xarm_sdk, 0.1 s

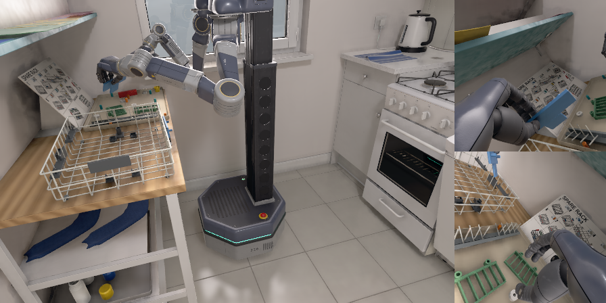R 435 -205 998, 20 14 -97, 81 53 25, 44, tips 16 17 124, 23 76 126, 6 77 125, -10 40 66, -21 39 59. L 519 130 1064, 39 -53 -75, -53 54 -65, 1, tips 15 -36 124, 21 -53 126, 4 -52 124, -13 -50 122, -28 -49 110. Base. Camera 340 1257 1328, -19 -85 -50, -97 25 -6
right.set_servo_cartesian([435.1, -204.6, 997.7, 165.7, -0.6, 123.1])
right.set_gripper_position(392)
right.move_thumb(15.6, 17.1, 124.2)
right.move_index(23.2, 76.2, 125.7)
right.move_middle(6.4, 76.5, 125.4)
right.move_ring(-10.2, 40.4, 66.1)
right.move_little(-21.2, 39.1, 59.4)
left.set_servo_cartesian([519.0, 129.9, 1063.7, -139.0, -3.7, -139.3])
left.set_gripper_position(12)
left.move_thumb(15.0, -36.3, 123.8)
left.move_index(20.8, -52.9, 125.6)
left.move_middle(3.8, -52.5, 124.3)
left.move_ring(-12.9, -50.0, 121.7)
left.move_little(-28.1, -49.2, 109.6)
base.move(0.0, 0.0, 0.0)

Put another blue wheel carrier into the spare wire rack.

right.set_servo_cartesian([446.8, -210.4, 981.6, 168.3, -1.0, 117.1])
right.set_gripper_position(390)
right.move_thumb(15.5, 17.3, 124.2)
right.move_index(23.2, 77.0, 125.7)
right.move_middle(6.5, 76.4, 125.4)
right.move_ring(-10.3, 40.5, 65.9)
right.move_little(-21.0, 39.5, 59.3)
left.set_servo_cartesian([532.9, 160.1, 1059.5, -141.8, -3.3, -131.1])
left.set_gripper_position(0)
left.move_thumb(14.8, -50.3, 118.9)
left.move_index(20.0, -45.3, 122.7)
left.move_middle(4.0, -51.1, 123.8)
left.move_ring(-12.3, -47.1, 120.4)
left.move_little(-28.0, -49.2, 109.6)
